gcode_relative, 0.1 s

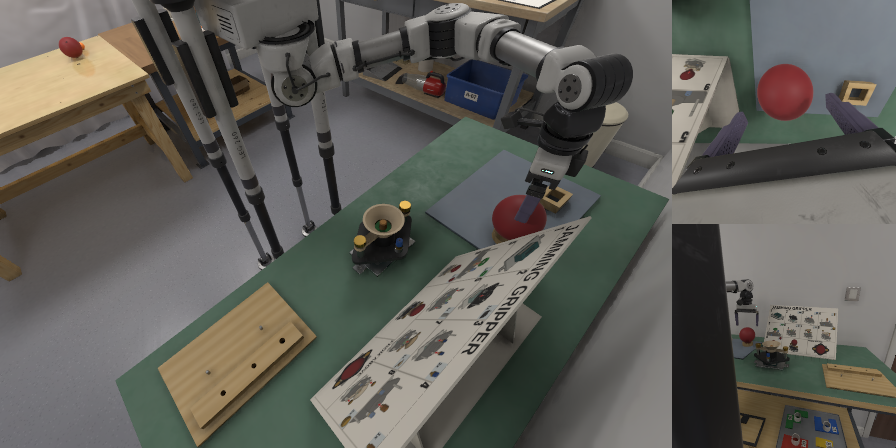R 795 129 148, 0 1 -100, -25 97 1, 110. Base. Camera 887 -409 618, -51 38 -77, 67 73 -9

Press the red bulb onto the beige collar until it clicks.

G91 G1 X0.9 Y1.1 Z-14.0
